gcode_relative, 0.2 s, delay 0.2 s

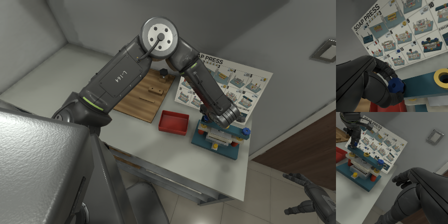R 543 -189 250, -10 26 -96, 72 68 12, 81, tips 13 -10 103, 18 89 104, 3 90 105, -11 90 102, -24 88 86. L 533 165 174, 0 1 -100, -43 -90 0, 26, tips 13 -19 104, 21 -58 105, 5 -58 105, -8 -34 48, -18 -33 44. Base. Camera 187 -57 753, 29 47 -83, 88 -47 4

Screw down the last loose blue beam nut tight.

T1 G91 G1 X-0.3 Y0.2 Z0.2
T2 G91 G1 X-0.3 Y-1.4 Z-0.8 A-0.4 B-0.1 C-23.1 S11.4
T2 M100 (thumb) -0.6 -1.9 -1.2
T2 M100 (index) 0.0 1.3 -0.3
